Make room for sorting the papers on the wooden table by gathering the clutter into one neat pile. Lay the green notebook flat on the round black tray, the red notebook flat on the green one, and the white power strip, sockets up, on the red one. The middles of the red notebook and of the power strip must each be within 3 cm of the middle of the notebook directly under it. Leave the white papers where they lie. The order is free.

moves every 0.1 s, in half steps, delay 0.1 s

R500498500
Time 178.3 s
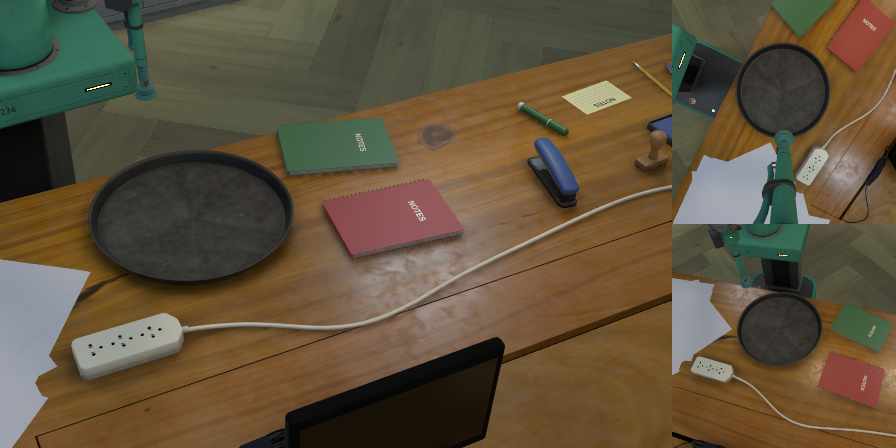C540 R436711570504600501591497460040e373608640

R510504509501498496500
R524514524504496490500
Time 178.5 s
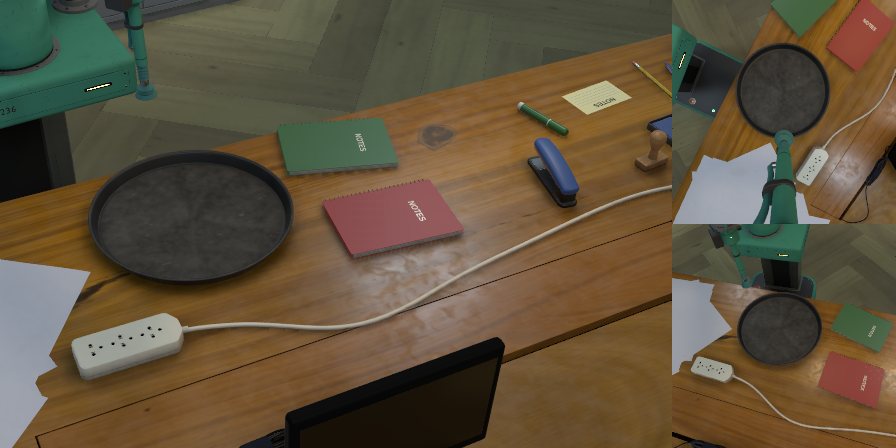C540 R436711571504600502592497460040e374608640

R541524542508494483500
R555534555510494477500
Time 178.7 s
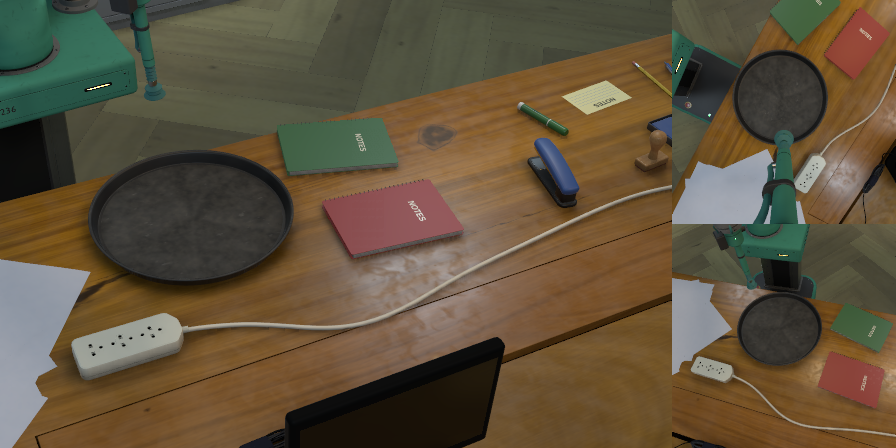C540 R440713574509600504592493462040e373608641

R563538562511492472500
R566540564511490470500
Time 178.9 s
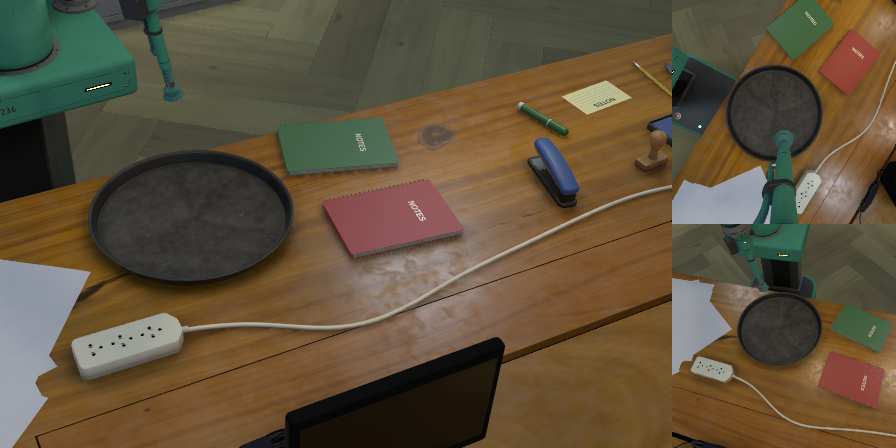C540 R448719583520598509592485464040e373608642

R567540566510492468500
R569540564510492468500
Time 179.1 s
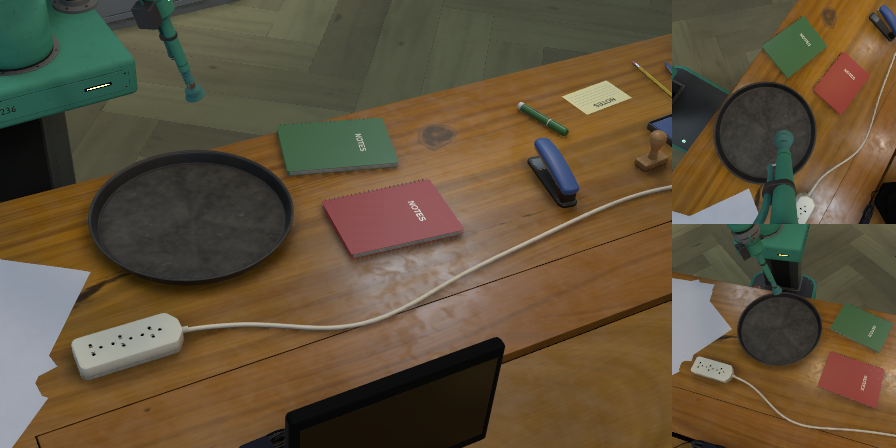C540 R456724590530594514591476467040e373609642

R567540563510492468500
R564544563508492470500
